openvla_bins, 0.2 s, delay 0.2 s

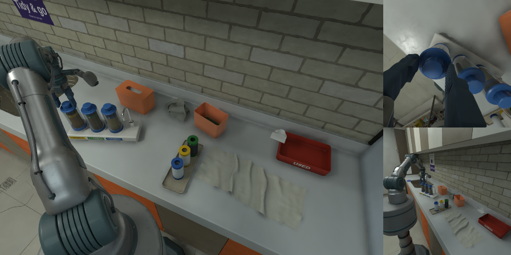R -585 -118 998, -1 65 76, 99 -12 11, 56. Base. Camera 901, 1 -65 -76

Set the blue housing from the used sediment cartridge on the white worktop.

127 132 125 128 159 165 159 128 128 128
